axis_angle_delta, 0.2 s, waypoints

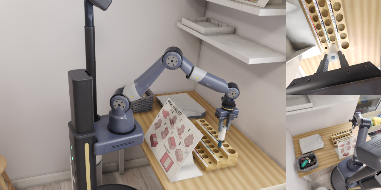R 511 -325 229, -1 1 -100, 99 -14 -1, 32. Base. Camera -482 -1271 1034, 42 80 -44, 89 -45 4

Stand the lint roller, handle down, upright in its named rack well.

position: -0.3 -2.3 -1.0; rotation: -0.42 0.89 -0.19 0.3; gripper: 2.8
base: 0.0 0.0 0.0
